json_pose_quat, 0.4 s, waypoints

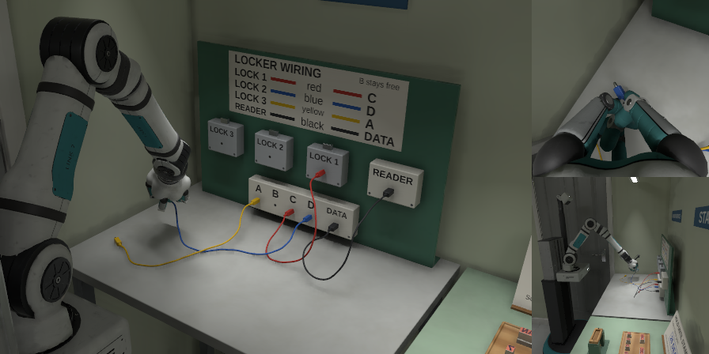R 653 241 102, 48 52 -71, -27 -69 -68, 15, tips 0 20 122, -21 6 83, 11 7 142, -11 8 142, 11 14 100. Base. Camera -394 -711 788, 77 48 -41, 53 -85 1
{"arm": {"position": [0.653, 0.241, 0.102], "rotation": [0.332, -0.900, 0.216, -0.185], "gripper": 0.015, "thumb": [0.000, 0.020, 0.122], "index": [-0.021, 0.006, 0.083], "middle": [0.011, 0.007, 0.142], "ring": [-0.011, 0.008, 0.142], "little": [0.011, 0.014, 0.100]}, "base": [0.000, 0.000, 0.000]}

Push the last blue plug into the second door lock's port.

{"arm": {"position": [0.683, 0.179, 0.135], "rotation": [0.249, -0.859, 0.353, -0.275], "gripper": 0.001, "thumb": [0.000, 0.027, 0.110], "index": [-0.020, 0.006, 0.092], "middle": [-0.002, 0.005, 0.136], "ring": [0.002, 0.005, 0.136], "little": [0.017, 0.009, 0.095]}}
